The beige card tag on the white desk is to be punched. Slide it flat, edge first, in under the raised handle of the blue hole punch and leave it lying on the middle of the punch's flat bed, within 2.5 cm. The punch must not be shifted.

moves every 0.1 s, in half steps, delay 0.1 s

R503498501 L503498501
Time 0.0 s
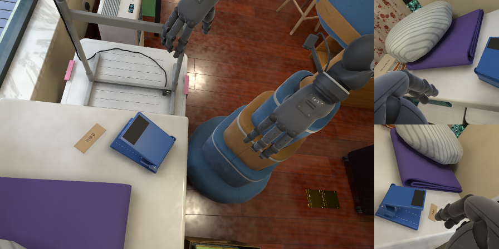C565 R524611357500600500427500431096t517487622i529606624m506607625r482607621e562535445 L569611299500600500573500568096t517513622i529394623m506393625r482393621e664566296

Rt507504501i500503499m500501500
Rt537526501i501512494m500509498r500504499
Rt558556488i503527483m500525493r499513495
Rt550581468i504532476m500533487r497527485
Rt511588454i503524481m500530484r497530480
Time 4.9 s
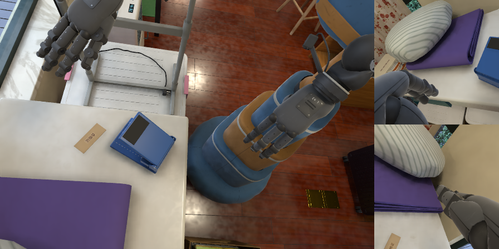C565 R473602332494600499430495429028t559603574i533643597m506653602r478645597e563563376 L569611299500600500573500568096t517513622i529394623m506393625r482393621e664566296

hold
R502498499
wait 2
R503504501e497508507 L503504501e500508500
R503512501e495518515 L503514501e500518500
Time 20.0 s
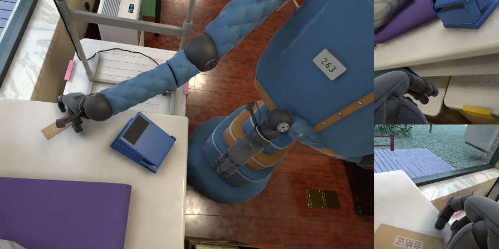C565 R437678324470593477446503584032t517513609i527580611m506544575r487540566e533613351 L570680299500600500573500568096t517513622i529394623m506393625r482393621e664635295

R501510502
R504510502
Rt499500501
hold
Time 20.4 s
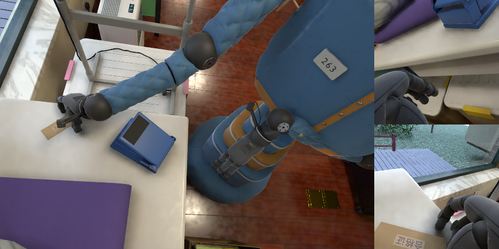C565 R437679324470592477445503584031t518514608i527579610m506544575r487540566e532612351 L570680299500600500573500568096t517513622i529394623m506393625r482393621e664635295

hold
Rt499505500i499495499
Rt500505499
hold
Rt499505500i499495500
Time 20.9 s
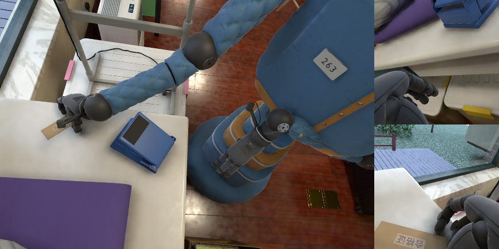C565 R437679324470592476445504584027t518516607i527575609m506544575r487540566e531612350 L570680299500600500573500568096t517513622i529394623m506393625r482393621e664635295

Rt499504500i500495500
Rt499504500i500495500
Ri499495500
Rt499501501i500498501
Ri500498499
Rt500504499i500496498m500500497r500500498
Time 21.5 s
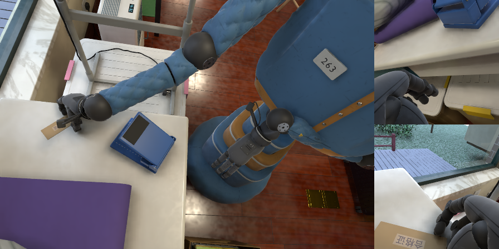C565 R437679324470592477446503584020t518520607i526570609m506544575r487540566e531612350 L570680299500600500573500568096t517513622i529394623m506393625r482393621e664635295

Rt500505499i500493497r500500497
Rm500500497
Rt499506499i499491497m500500497r500500497
Rm500500497r500500497
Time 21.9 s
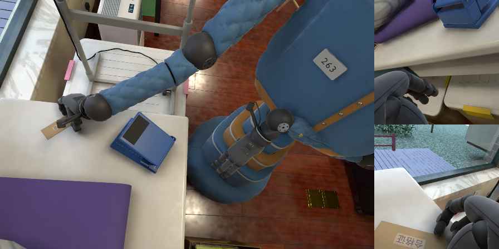C565 R437680324470592477445504584020t518521607i526571609m506544571r487540563e531612350 L570680299500600500573500568096t517513622i529394623m506393625r482393621e664635295

Rm500500497
R507502503503496498500m500500497r500500497
R511496503503490498500
R518496506503482498500m500500497r500501497
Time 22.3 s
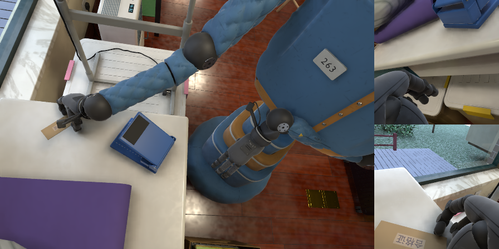C565 R437679324471593477444503583020t518521608i526570609m506544567r487540560e532612351 L570680299500600500573500568096t517513622i529394623m506393625r482393621e664635295

R521496508502476499500 L503498501
R522498510500470500500
R520498509500466500500t501506498m500501498r500501499
R515498509501466502500e519526547
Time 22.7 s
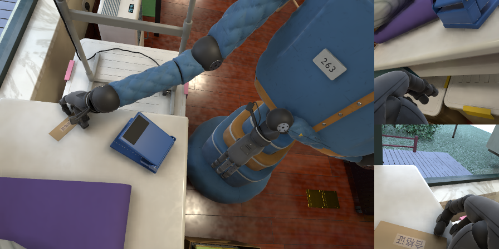C565 R441679326477593473429503570020t517521608i526570609m506544565r487541558e539620356 L570680299500600500573500568096t517513622i529394623m506393625r482393621e664635295

R513498506501466502500e507518557
R514496503500464500500
R512496504500464500500
R511496503498464501500
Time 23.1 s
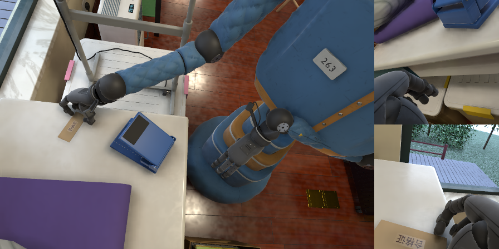C565 R444679327485594468413503549021t518521608i526570609m506545564r487542557e541624367 L570680299500600500573500568096t517513622i529394623m506393625r482393621e664635295

R509496504498466501500t500504498i499494498r500501499
R508498502500470500500t501503499i500495499
R506498501500476500500m500500501r500501500
R504496500500486500500t501502499i500496499r500499502
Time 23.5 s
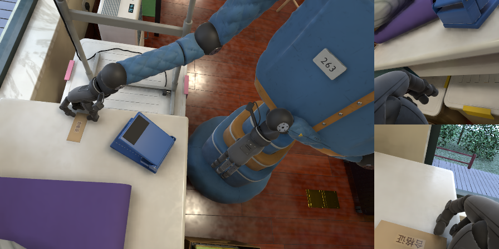C565 R446679327493594465404502527020t518521608i526570609m506545564r486543556e541625375 L570680299500600500573500568096t517513622i529394623m506393625r482393621e664635295

Rt500502499m500499502
Rr500499502
Rm500500502
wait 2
R499492498498500501500e502500487
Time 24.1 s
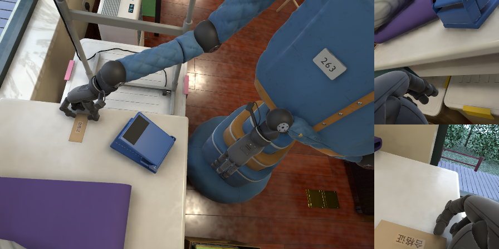C565 R446679327494594465403502523020t518521608i526570610m506545566r487542559e541625377 L570680299500600500573500568096t517513622i529394623m506393625r482393621e664635295

R496490498e510504470
Re516504457
R503498501e518504453
R506500501e517502459
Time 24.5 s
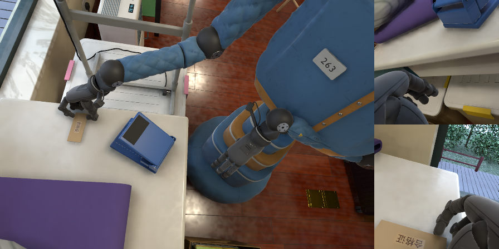C565 R445678327494593464403502523020t518521608i526570610m506545567r487542559e543626372 L570680299500600500573500568096t517513622i529394623m506393625r482393621e664635295

R508504502502500499500i500495498e511502472
Ri500496498e505500485
hold
hold
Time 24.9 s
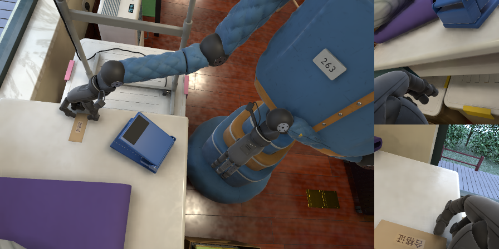C565 R446679327494593465403503523020t518521608i526570609m506545567r487542559e546626366 L570680299500600500573500568096t517513622i529394623m506393625r482393621e664635295

R504496500500492500500e491498520
R506496499500482500500e484498538
R506496501500472500500
R507498500500466500500
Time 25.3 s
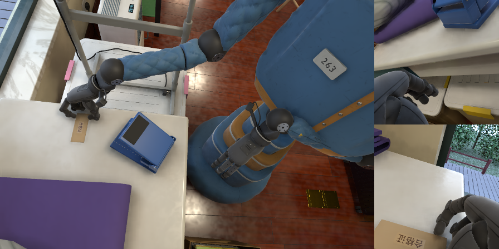C565 R446679327498594465401503514020t518521608i526570609m506545567r487542559e544626370 L570680299500600500573500568096t517513622i529394623m506393625r482393621e664635295

R508496497498464501500i500495499
R509496495498464501500m500500499
R506496494500464500500
R507496493500464500500t500503499i499494498r500500499
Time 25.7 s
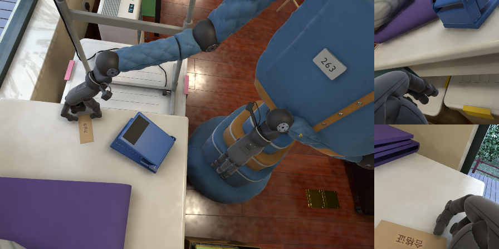C565 R448679326507593465401503487020t518521608i526570610m506545566r487542559e540625378 L570680299500600500573500568096t517513622i529394623m506393625r482393621e664635295

R509496492499464498500i500495498m500500499
R509494492499464498500t500502499i500496498
R509490492497464499500m500500501r500500501
R508486490494464499500
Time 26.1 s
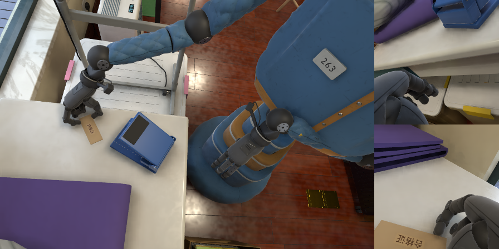C565 R450679324517593468408503460020t518521608i526570610m506545565r487542558e533621381 L570680299500600500573500568096t517513622i529394623m506393625r482393621e664635295

R510484489495464496500
R512482488495464496500
R513484487496466498500
R513486487499466498500
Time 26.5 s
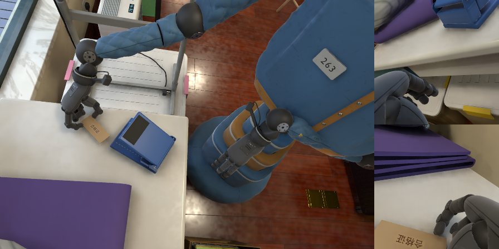C565 R452676322528592471422503437020t518521608i526570609m506545566r487542559e527615380 L569680299500600500573500568096t517513622i529394623m506393625r482393621e664635295

R515490486499464498500
R517494485500464500500
R521496485500464500500
R524496483501464502500
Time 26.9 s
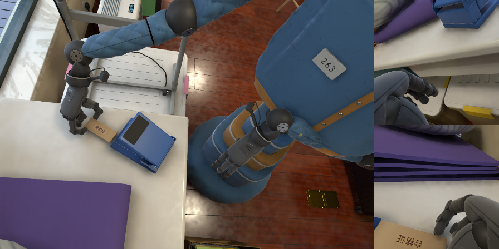C565 R455676319536591480445503417020t518521608i526570609m506545566r487542559e517605371 L570680299500600500573500568096t517513622i529394623m506393625r482393621e664635295

R529494482501464506500
R533494482504468510500
R540496485504482507500
R546496488501494502500
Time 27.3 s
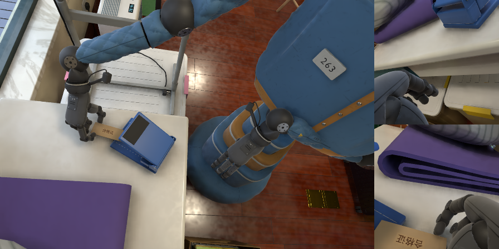C565 R462675315534593490464503407020t518521608i526570609m506545566r487542559e518606369 L570680299500600500573500568096t517513622i529394623m506393625r482393621e664635295

R552496489i499495498
R558496488t500503499m500500499r500500499
R560496487t500504499i499494498m500500498
R552496489t501505498i500493497r500501498
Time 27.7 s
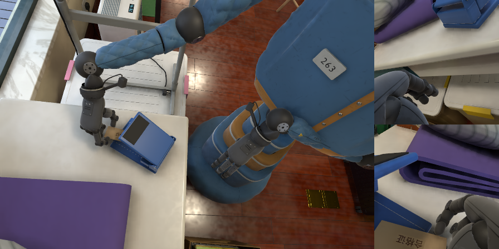C565 R472675313534593490464503407020t518521608i526570609m506545566r487542559e526615375 L570680299500600500573500568096t517513622i529394623m506393625r482393621e664635295

R542498493i499492497m500500498
R531500497
R521498499t501503498i500494498r500500499
Rt500502499i499496499m500500501r500500501
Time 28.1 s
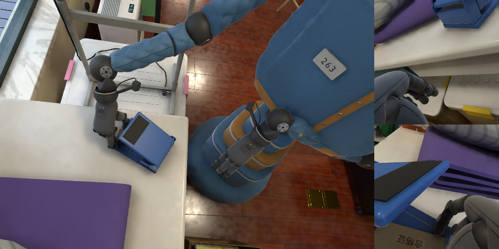C565 R480676312534593490464503407020t518521608i526570609m506545564r486543557e534621380 L570680299500600500573500568096t517513622i529394623m506393625r482393621e664635295

R504498500
Rm500500502r500499502
hold
Rt501501499i500497499
R503494501t500501500i500499500m500500499r500501499
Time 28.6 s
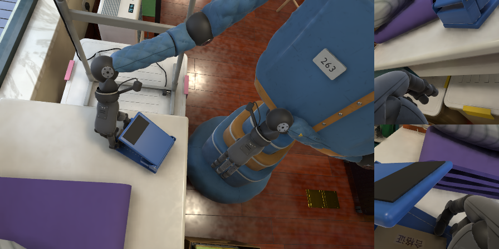C565 R480676312535593489464503407020t518521608i526570610m506545565r487542559e534621380 L570680299500600500573500568096t517513622i529394623m506393625r482393621e664635295

Rt500499500i500501500
Rt500498500i500502500
Rt500497500i500503500
Rt500493501i501507499m500499504r500499504
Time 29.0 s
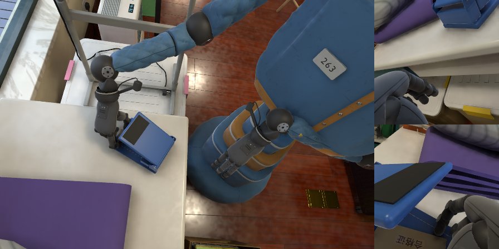C565 R480675312535593489464503407022t518520608i526571610m506545565r486543558e534621380 L570680299500600500573500568096t517513622i529394623m506393625r482393621e664635295

Rt500495501i501507500m500500506r500498506
Rt499497500i500505500m500500506r500498507
Rm500500506
Rr500499503
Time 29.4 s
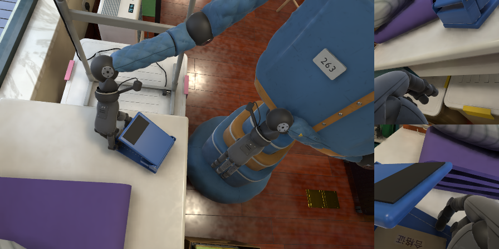C565 R480675312535593489464503407031t518514608i527579610m506544571r487541564e534621380 L570680299500600500573500568096t517513622i529394623m506393625r482393621e664635295

Rm500500503
R500492500r500500501
R495488503
R484484505
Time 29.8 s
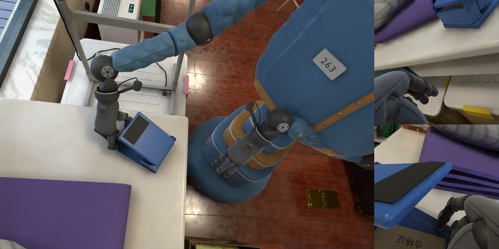C565 R480675312535593489464503407031t517514608i527579610m506544574r487540566e534621380 L570680299500600500573500568096t517513622i529394623m506393625r482393621e664635295

R470478509
R448468515
R434462522
R428456524
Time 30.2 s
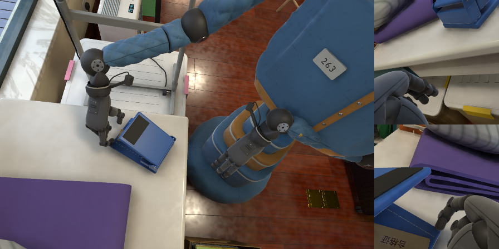C565 R473671314535593489464503407031t517514608i527579610m506544575r487540566e529617378 L570680299500600500573500568096t517513622i529394623m506393625r482393621e664635295

R433454520
R448460515
R469472510
R487486506
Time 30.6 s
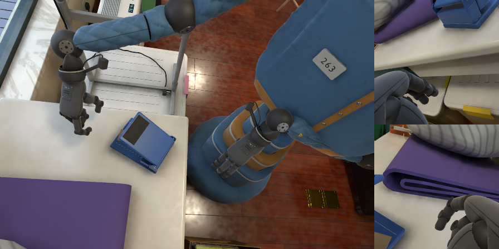C565 R458663318535593489464503407031t517514608i527579610m506544575r487540566e517605374 L569680299500600500573500568096t517513622i529394623m506393625r482393621e664635295

R499494503
hold
hold
hold
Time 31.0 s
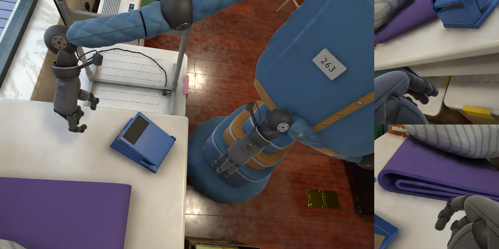C565 R456661319535593489464503407031t517514608i527579610m506544575r487540566e516603373 L570680299500600500573500568096t517513622i529394623m506393625r482393621e664635295

hold
hold
hold
hold
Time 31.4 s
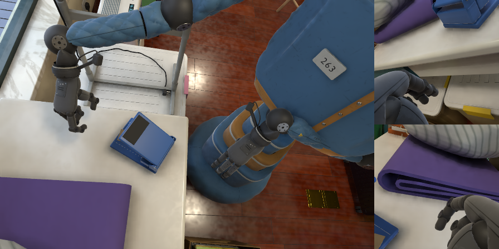C565 R456661319535593489464503407031t517514608i527579610m506544575r487540566e516603373 L570680299500600500573500568096t517513622i529394623m506393625r482393621e664635295

hold
hold
hold
hold
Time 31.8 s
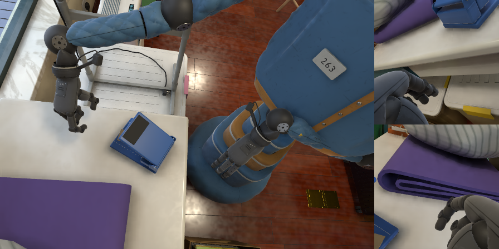C565 R456661319535593489464503407031t517514608i527579610m506544575r487540566e516603373 L570680299500600500573500568096t517513622i529394623m506393625r482393621e664635295

done
